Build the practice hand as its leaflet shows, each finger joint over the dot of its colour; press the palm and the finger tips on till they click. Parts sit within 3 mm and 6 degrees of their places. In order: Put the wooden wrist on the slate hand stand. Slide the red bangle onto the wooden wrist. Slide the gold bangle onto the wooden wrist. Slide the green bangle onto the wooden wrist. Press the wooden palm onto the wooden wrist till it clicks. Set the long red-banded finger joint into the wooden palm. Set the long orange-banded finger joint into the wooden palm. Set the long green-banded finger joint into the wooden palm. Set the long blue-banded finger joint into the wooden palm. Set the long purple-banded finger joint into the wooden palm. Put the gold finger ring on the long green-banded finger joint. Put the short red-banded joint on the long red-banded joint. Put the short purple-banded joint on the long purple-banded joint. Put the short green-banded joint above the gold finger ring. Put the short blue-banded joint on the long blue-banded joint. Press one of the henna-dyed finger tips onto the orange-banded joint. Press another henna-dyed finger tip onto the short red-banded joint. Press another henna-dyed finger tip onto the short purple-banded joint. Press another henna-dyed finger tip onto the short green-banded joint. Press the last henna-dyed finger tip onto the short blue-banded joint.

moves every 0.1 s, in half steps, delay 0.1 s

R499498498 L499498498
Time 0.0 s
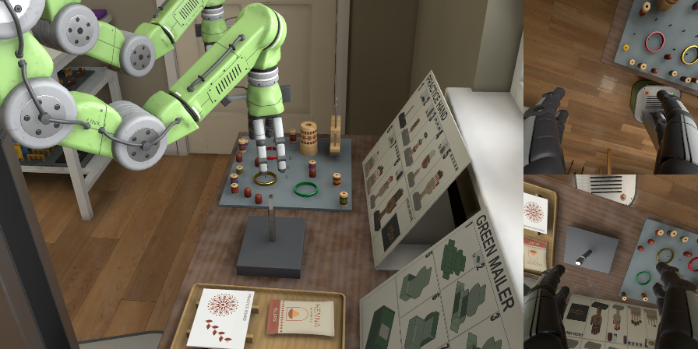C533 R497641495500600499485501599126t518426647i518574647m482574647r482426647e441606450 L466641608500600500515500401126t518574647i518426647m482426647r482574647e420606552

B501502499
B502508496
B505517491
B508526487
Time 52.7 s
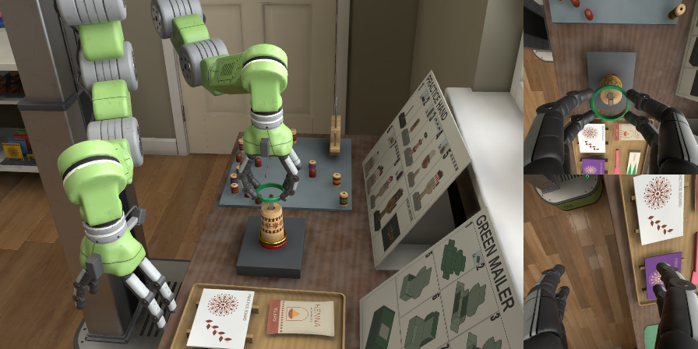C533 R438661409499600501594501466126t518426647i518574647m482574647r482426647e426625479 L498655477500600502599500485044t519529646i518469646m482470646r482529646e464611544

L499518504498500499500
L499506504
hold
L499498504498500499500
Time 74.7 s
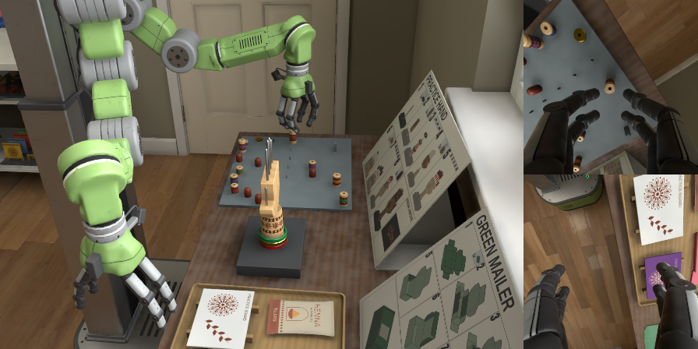C533 R438661409499600501594501466126t518426647i518574647m482574647r482426647e426625479 L520675590500600500573500568032t519525647i518476647m482476647r482524647e444623600

L498514501t500498500i500501500m500502500r500498500
L498530501t500497499i500506498m500506498r500495498
L497540503t500498500i500501500m500502500r500498500
L498542501
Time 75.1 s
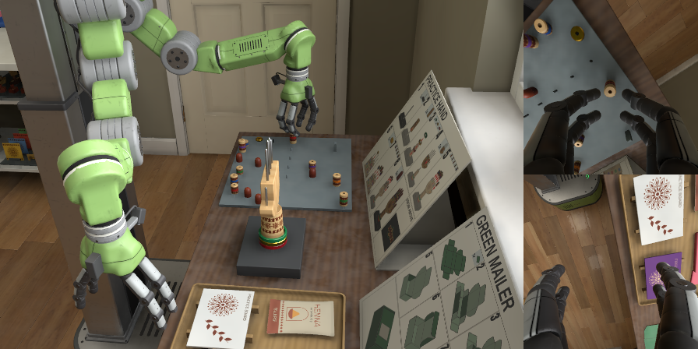C533 R438661409499600501594501466126t518426647i518574647m482574647r482426647e426625479 L519679590500600500573500568027t519522646i518479646m482479646r482521646e444624600

L498534501m500498501
L499520502
L499508502
L498502501
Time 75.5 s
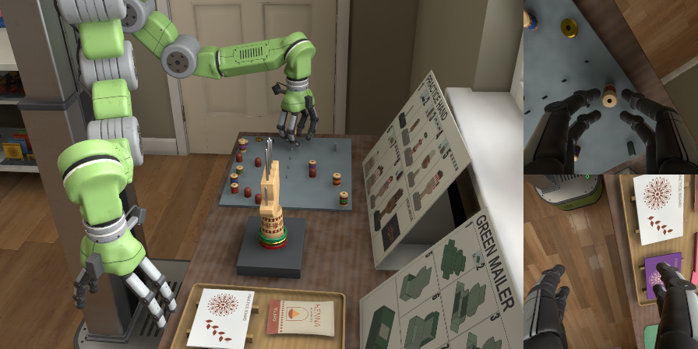C533 R438661409499600501594501466126t518426647i518574647m482574647r482426647e426625479 L519686590500600500573500568029t519522646i518477647m482478647r482522647e443626600

hold
Lt500498500i500503500m500503500r500497500
Lt500495500i500505500m500505500r500495500
Li500505500m500506500r500495500
Lt500495500i500505500m500506500r500495500
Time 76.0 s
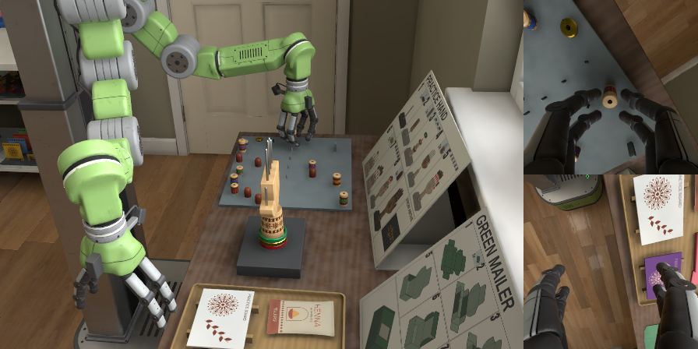C533 R438661409499600501594501466126t518426647i518574647m482574647r482426647e426625479 L519686590500600500573500568024t519520646i518480647m482480647r482520647e443626600

Lt500495500i500505500m500506500r500495500
Lt500495500i500505500m500506500r500495500
Lt499500500i500500499m500506500r500495500
Li500500499m500506500r500495500
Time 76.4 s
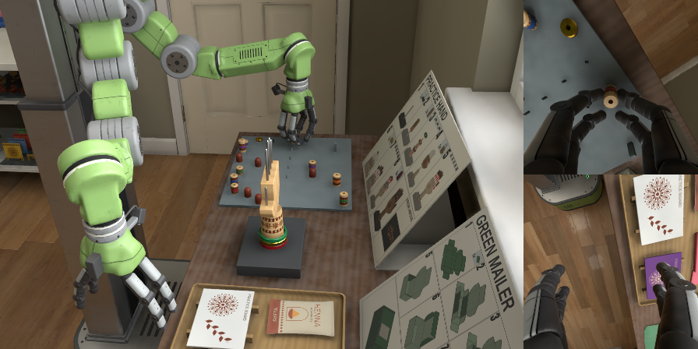C533 R438661409499600501594501466126t518426647i518574647m482574647r482426647e426625479 L519686590500600500573500568016t519515647i518483647m482487647r482514647e443626600

Lm500506500r500495500
Lm500506500r500495500
Lr500495500
Lt500497499i500503499m500503498r500497499
